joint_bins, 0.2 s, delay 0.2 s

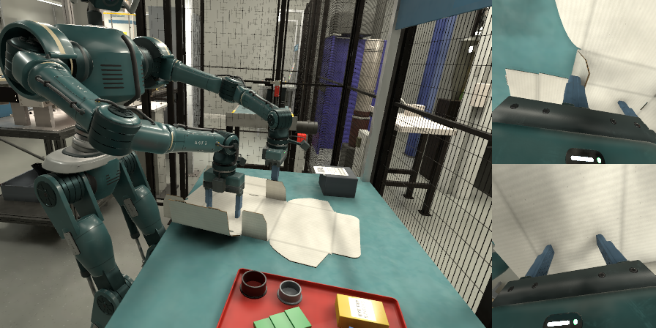R joints 68 15 -94 80 71 -77 -22, 458 -27 15, 0 0 -100, 100 -1 0, 81. L joints 75 19 -88 60 79 -80 42, 570 134 66, 0 1 -100, 1 -100 -1, 0. Torso joints 434. Base. Camera 760 -748 442, -30 89 -34, 94 33 5

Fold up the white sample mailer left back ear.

128 128 128 128 128 128 128 189 121 118 127 113 125 135 124 3 128 128 128 128
